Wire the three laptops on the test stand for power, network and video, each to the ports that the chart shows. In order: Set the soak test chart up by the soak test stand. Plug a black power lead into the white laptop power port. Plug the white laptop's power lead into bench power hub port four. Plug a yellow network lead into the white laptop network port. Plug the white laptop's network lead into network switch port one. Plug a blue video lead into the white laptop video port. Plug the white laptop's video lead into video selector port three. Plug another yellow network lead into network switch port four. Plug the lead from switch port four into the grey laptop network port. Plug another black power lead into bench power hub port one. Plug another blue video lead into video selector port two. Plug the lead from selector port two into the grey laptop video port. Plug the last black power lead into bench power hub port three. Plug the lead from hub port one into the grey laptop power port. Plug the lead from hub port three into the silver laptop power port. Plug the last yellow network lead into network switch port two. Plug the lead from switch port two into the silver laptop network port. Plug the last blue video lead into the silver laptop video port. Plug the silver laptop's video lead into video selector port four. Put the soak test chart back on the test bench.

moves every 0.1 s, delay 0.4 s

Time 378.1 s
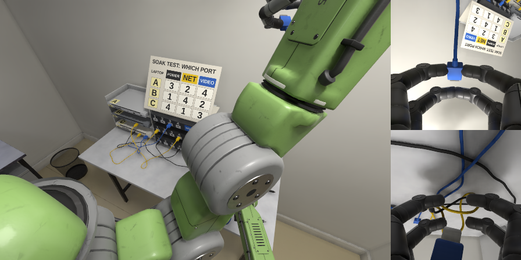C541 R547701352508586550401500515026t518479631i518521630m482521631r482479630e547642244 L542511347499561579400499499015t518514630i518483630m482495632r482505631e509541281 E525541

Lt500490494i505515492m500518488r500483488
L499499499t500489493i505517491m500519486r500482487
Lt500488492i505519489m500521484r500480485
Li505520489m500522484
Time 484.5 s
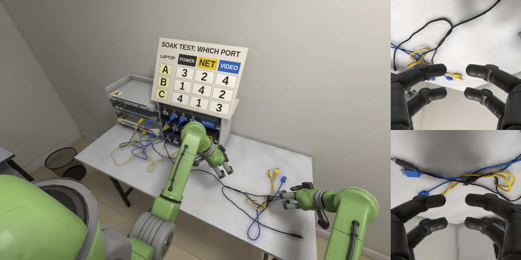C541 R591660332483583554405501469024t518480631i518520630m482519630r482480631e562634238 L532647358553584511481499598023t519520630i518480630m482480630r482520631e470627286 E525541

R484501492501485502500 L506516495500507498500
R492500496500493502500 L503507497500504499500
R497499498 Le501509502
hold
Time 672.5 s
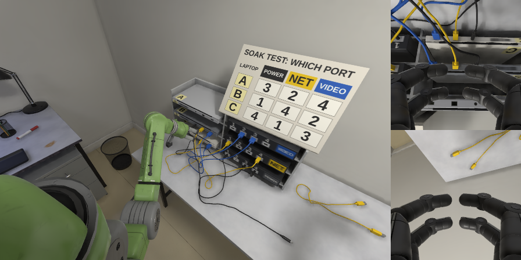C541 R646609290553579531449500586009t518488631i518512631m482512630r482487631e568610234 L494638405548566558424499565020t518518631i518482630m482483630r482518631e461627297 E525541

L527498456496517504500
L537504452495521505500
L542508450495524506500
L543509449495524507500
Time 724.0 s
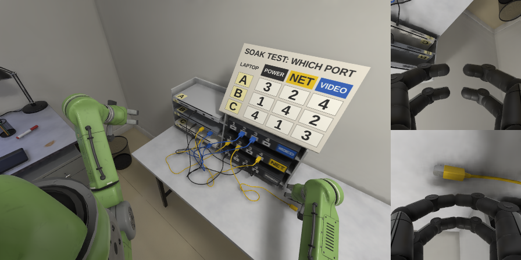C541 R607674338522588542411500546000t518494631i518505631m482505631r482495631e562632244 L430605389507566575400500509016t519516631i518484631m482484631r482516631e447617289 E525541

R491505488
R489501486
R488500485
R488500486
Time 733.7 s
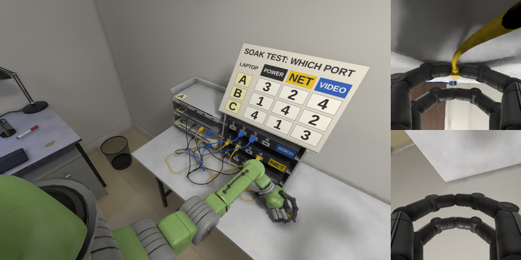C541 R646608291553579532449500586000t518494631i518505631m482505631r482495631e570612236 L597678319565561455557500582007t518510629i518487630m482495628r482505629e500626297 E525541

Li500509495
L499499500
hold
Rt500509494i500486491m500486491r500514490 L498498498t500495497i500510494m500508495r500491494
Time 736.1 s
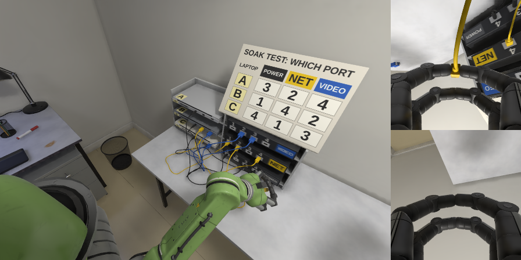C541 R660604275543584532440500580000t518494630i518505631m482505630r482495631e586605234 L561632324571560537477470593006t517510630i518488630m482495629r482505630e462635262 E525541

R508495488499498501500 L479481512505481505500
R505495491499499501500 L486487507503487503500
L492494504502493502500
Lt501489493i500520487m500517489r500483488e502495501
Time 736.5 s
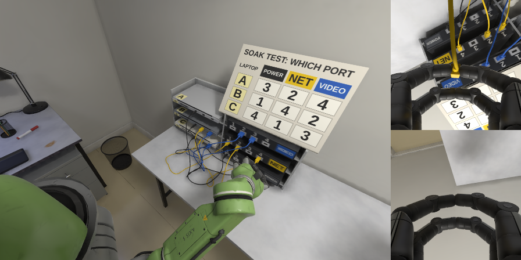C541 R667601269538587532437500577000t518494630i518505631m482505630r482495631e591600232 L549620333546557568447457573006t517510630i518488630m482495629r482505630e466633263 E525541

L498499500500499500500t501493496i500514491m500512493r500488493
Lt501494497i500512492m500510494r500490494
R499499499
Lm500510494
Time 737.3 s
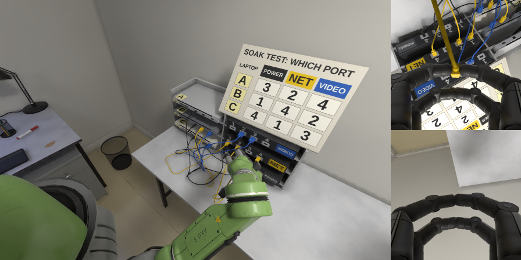C541 R671600265536588531435500576000t518494630i518505631m482505630r482495631e594597231 L540613338524555580433450555006t518511630i518488630m482494630r482505630e470630265 E525541

L499500499
hold
hold
hold
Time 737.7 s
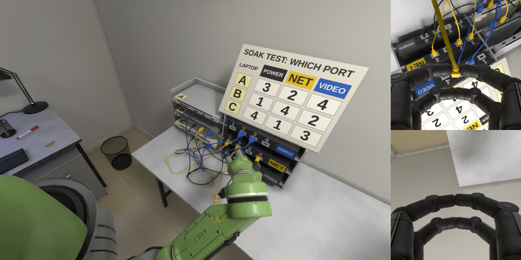C541 R671600265536588531435500576000t518494630i518505631m482505630r482495631e594597231 L540613338524555580433450555006t519511630i518488630m482494630r482505630e470630264 E525541

hold
B501502500
B504509500
B509520500
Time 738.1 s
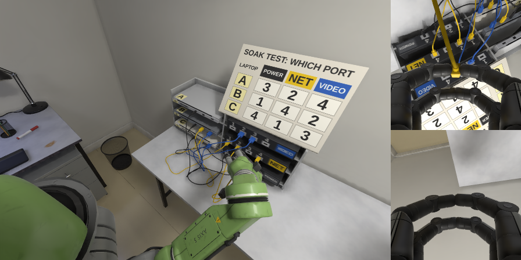C541 R671600265536588531435500576000t518494630i518505631m482505630r482495631e594597231 L540614338524555580433450555006t519511630i518488630m482494630r482505630e470630264 E525541

B514531500
B518540500
B522547499
B525553499
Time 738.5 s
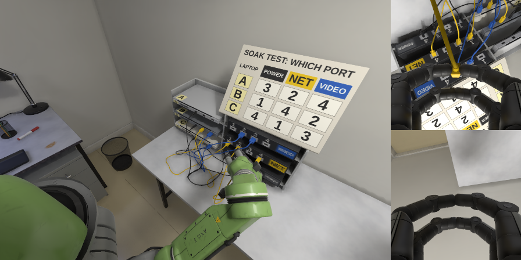C541 R670601265536588531435500576000t518494630i518505631m482505630r482495631e593597231 L540613339524555580433449555006t519511630i518488630m482494630r482505630e470630265 E525541

B527558499
B527560499
B527561499
L498499499 B527559500
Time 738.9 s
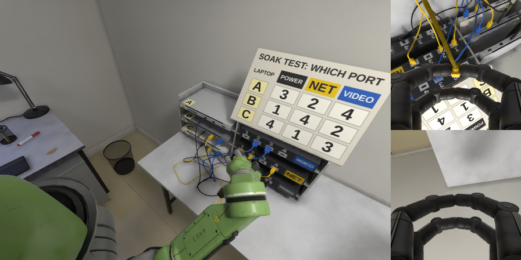C541 R670600265536588531435500576000t518494630i518505631m482505630r482495631e596597229 L540614339524555580433450555006t519511630i518488630m482494630r482505630e472630262 E525541

B526556500
B524551500
B520545499
B517536499
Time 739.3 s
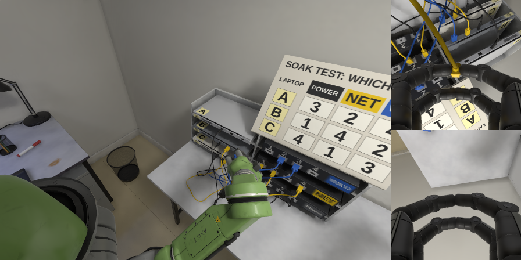C541 R671600265536588531435500576000t518494630i518505631m482505630r482495631e596597228 L540614338524555580433450555006t519511630i518488630m482494630r482505630e472630262 E525541

B512527500
B507516500
hold
hold
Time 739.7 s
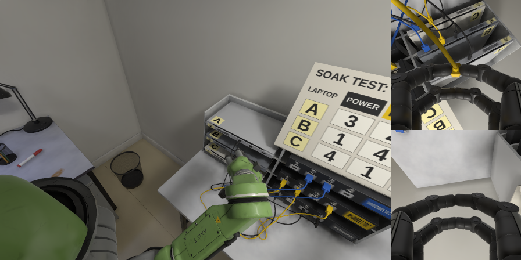C541 R671600264536588530435501576000t518494630i518505631m482505630r482495631e596597228 L541614338524555580433450555006t519511630i518488630m482494630r482505630e472630261 E525541

hold
hold
hold
Li501512492
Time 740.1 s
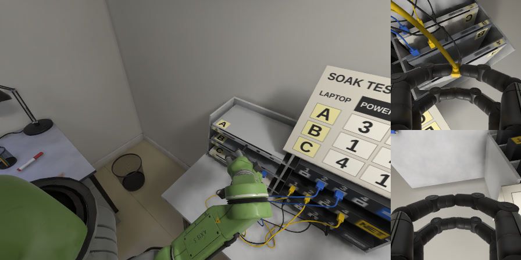C541 R671599264537588531435501576000t518494630i518505631m482505630r482495631e595597229 L541614338524555580433450555006t519511630i518488630m482494630r482505630e471630263 E525541

Li501512492
Li501512492
Li501512492
Li501512492
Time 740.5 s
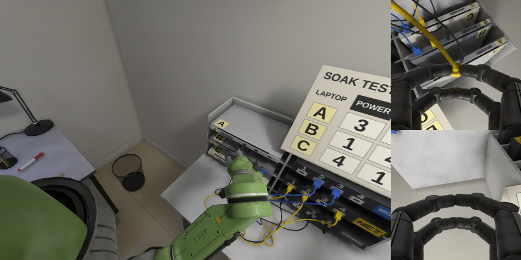C541 R671600265536588531435500576000t518494630i518505631m482505630r482495631e594597231 L540614338524555580433450555006t519511630i518488630m482494630r482505630e470630265 E525541

Li501512492
Li501512492
Li501512492
L500500501502500502500i502512492
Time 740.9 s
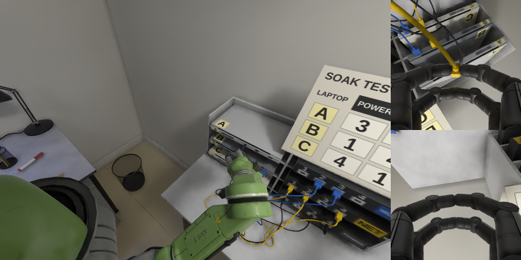C541 R671600265536588531435500576000t518494630i518505631m482505630r482495631e594597231 L540614338524555580433450555006t519511630i518488630m482494630r482505630e470630264 E525541

L502502503505500505500i502512492
L504505505509501509500i502512492
L506506506512501513500i502512492
L507507507514501515500i502512493
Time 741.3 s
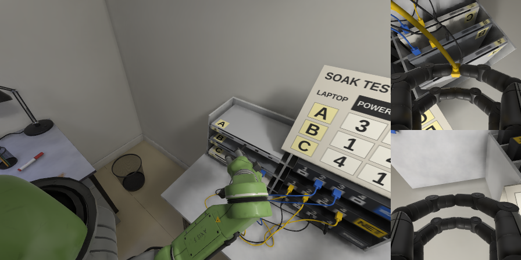C541 R671600265536588531435500576000t518494630i518505631m482505630r482495631e594597231 L540614338524555580433450555006t519511630i518488630m482494630r482505630e470630264 E525541

L507508508515501516500t500493496i502514491m500511493r500489492
L506509508515501516500t500491495i502516490m500513491r500486491
L507509509515501516500t500490494i502518488m500515490r500484489
L507510510515501516500t500488493i502520486m500517488r500482487
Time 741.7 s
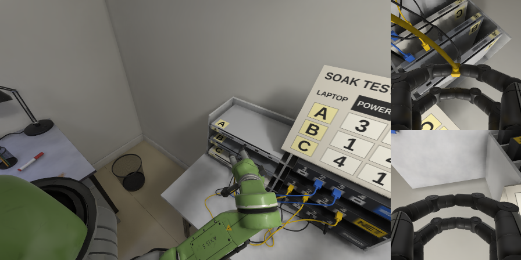C541 R671600265536588531435500576000t518494630i518505631m482505630r482495631e594597231 L543616341517546587443432547006t519511630i518488630m482494630r482505630e472631264 E525541

L507510512515501516500t500487492i502522484m500519486r500480485
L508512513514501517500t499485490i502524482m500521484r500478483
L509513514514501517500i502524482
L508513513514501516500i502524482
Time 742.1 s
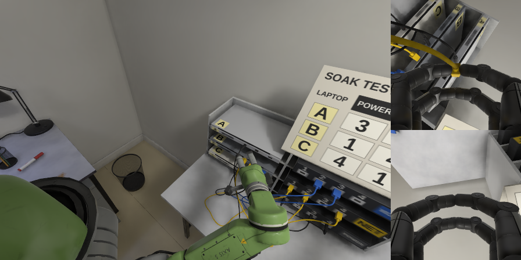C541 R671600265536588531435500576000t518494630i518505631m482505630r482495631e594597231 L546619345509532594460414533006t519511630i518488630m482494629r482505630e473634264 E525541

L507511511512500514500i502524482
L505508508509500510500i502524482
L503505505506501506500t501487492i502521485m500519487r500481486
L500502502t501491495i502516490m500514491r500486491
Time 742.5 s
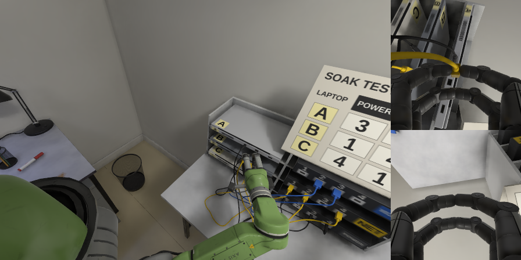C541 R671600265536588531435500576000t518494630i518505631m482505630r482495631e594597231 L550624350505513599484402514006t518510630i518488630m482494629r482505630e475637265 E525541

Lt501494497i502512493m500510495r500490494
L498499500i502512493
Li502512493m500510494
Li502512493
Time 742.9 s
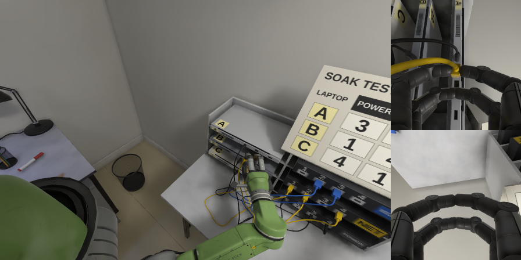C541 R671600265536588531435500576000t518494630i518505631m482505630r482495631e594597231 L553628354504500600500400500006t517510630i518488630m482494629r482505630e477638266 E525541

Li502512493
L500499501i502512493
L502498503501500500500i502512493
L505497505i502512493
L508498507501501499500i502512493
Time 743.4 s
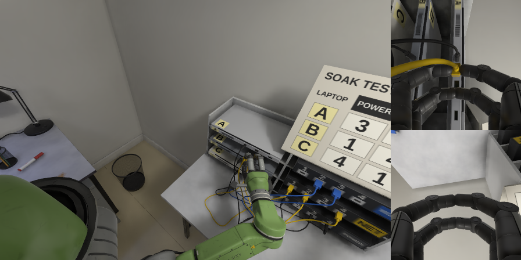C541 R671600265536588531435500576000t518494630i518505631m482505630r482495631e594597231 L553628355504500600500400500007t518511631i518488630m482494630r482505630e477638266 E525541

L507498506i502512493
L504499504i502512493
L502499501500500500500i502512493
Li502512493
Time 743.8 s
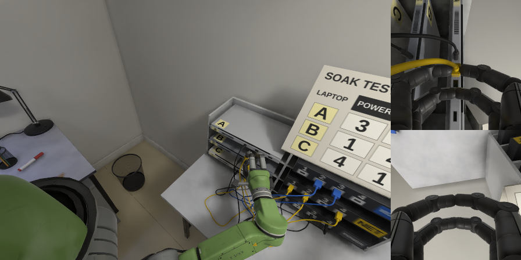C541 R671600265536588531435500576000t518494630i518505631m482505630r482495631e594597231 L555627356504499600500400499007t518511631i518488630m482494630r482505630e479638267 E525541

Li502512493
Li502512493
Li502512493
L501499499i502512493
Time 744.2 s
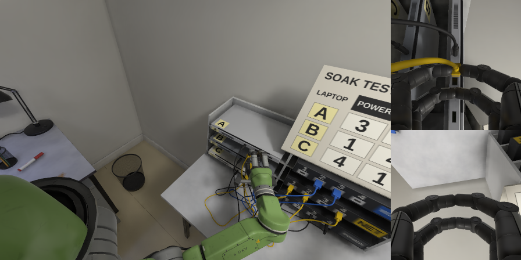C541 R671600265536588531435500576000t518494630i518505631m482505630r482495631e594597230 L557627358505498600500400498007t518511631i518488630m482494630r482505630e481637268 E525541

L505499497500499500500i502512493
L507499496i502512493
L505499498i502512493
L502500500i502512493
L501499502i502512493
L501499503i502512493
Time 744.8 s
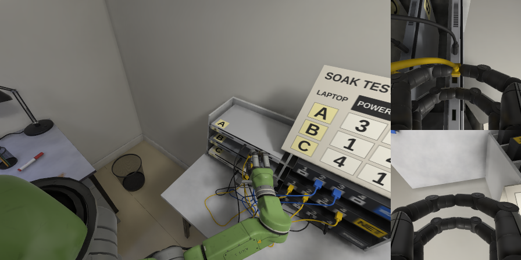C541 R671600265536588531435500576000t518494630i518505631m482505630r482495631e594597231 L558627357504498600500400498007t518511631i518488630m482494630r482505630e482637268 E525541

L501499503i502512493
Lt500493496i502512493
L500499501i502513492m500511493r500489492
Lt500491494i502516490m500514491r500486490
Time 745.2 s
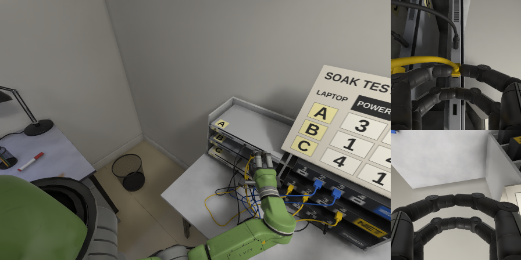C541 R671600265536588531435500576000t518494630i518505631m482505630r482495631e594597231 L560627357504498600500400498007t518511631i518488630m482494630r482505630e484636269 E525541

Lt500489494i502518489m500516490r500484489
Lt500487492i502520486m500518487r500482486
L499499501500504500500t500484489i502525481m500523482r500477481
L500499502500509500500t500482488i502527479m500525480r500475479
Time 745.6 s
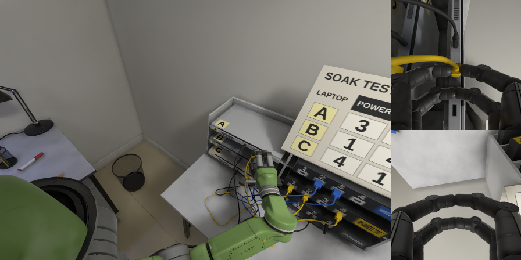C541 R671600265536588531435500576000t518494630i518505631m482505630r482495631e594597231 L561627358504498600500400498007t518511631i518488630m482494630r482505630e485636269 E525541

L501499502501512500500i502527479
L502499502501512500500t500486491i502523484m500520485r500479484
L504499503500512500500i502523484
L505499503500512500500t500484489i502525481m500523482r500477481
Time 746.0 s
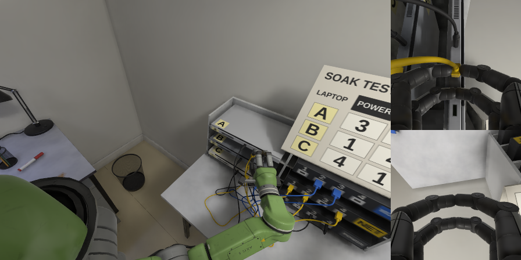C541 R671600265536588531435500576000t518494630i518505631m482505630r482495631e594597231 L561627359507498600500400498006t518510630i518488630m482495629r482505630e484636269 E525541

L505500504500511500500t500483488i502527480m500525480r500475479
L504500504500510500500i502528479
L503499504501508500500i502527479
L503499506i502527480
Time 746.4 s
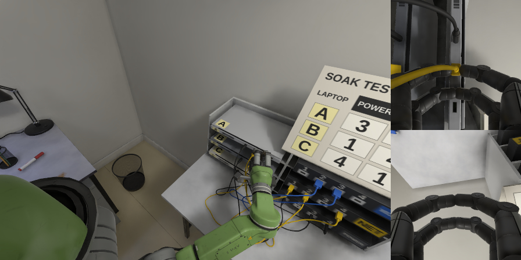C541 R671600265536588531435500576000t518494630i518505631m482505630r482495631e595597231 L563627359522498598500400498006t518510630i518488630m482495630r482505630e478638268 E525541

L503500506i502527480
L504501506t501482487i500527481
L505500506
L505500505
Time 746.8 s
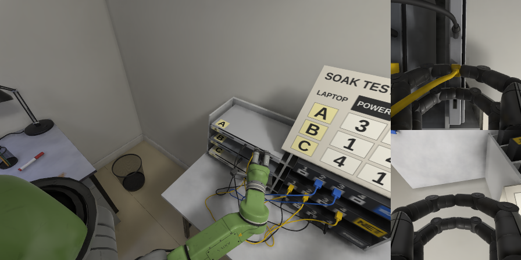C541 R671600265536588531435500576000t518494630i518505631m482505630r482495631e595597231 L564627359535498594500400497007t518510630i518487629m482495629r482505630e473638267 E525541

L503500504499499500500
L500499503499496499500
L500499502500495499500
hold
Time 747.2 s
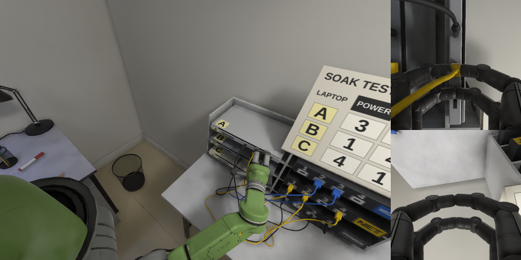C541 R671600265536588531435500576000t518494630i518505631m482505630r482495631e595597232 L564627360535497594500400497007t519510630i518487629m482495629r482505630e473638267 E525541

hold
hold
Lt499483488i500527481m500524481r500476480
L499499502t500492495i500514492m500513492r500487492
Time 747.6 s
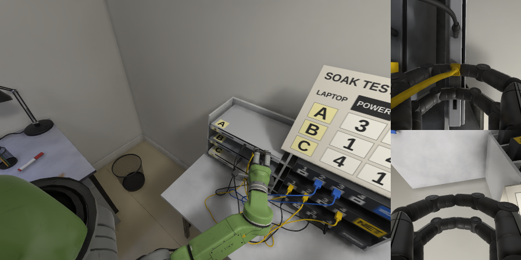C541 R671600265536588531435500576000t518494630i518505631m482505630r482495631e594597231 L564627359530498595500400498006t519510630i518487630m482495629r482505630e474638267 E525541

L498499501t501500500i500501500m500501500r500499500
Lt500501500i500499500m500499500r500501500
Lt500502500i500498500m500499500r500501500
Lt500502500i500498500m500499500r500502500
